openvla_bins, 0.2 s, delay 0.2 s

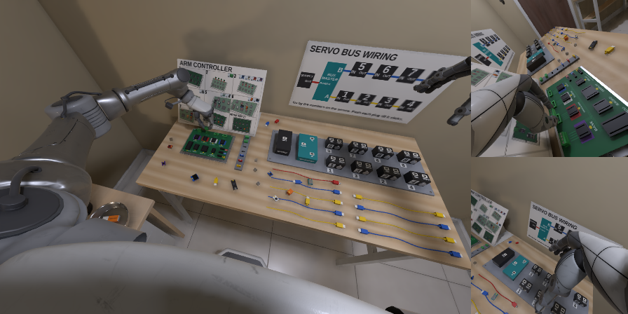R 485 -134 414, -29 53 79, 8 -81 58, 104, tips 9 -10 133, 25 112 135, 6 113 135, -11 113 131. L -139 -146 824, 4 59 81, -98 -15 15, 6, tips 16 -35 134, 17 -65 135, 7 -48 68, -11 -46 60. Base. Head 14 54. Camera 650, 0 -58 -82

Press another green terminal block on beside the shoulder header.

128 128 128 128 128 128 255 128 128 128 128 128 128 128 128 128 128 128 128 128 128 128 128 128 128 0 128 128 128 128 128 128 128 128 128 128 128 128 128 128 128 128 128
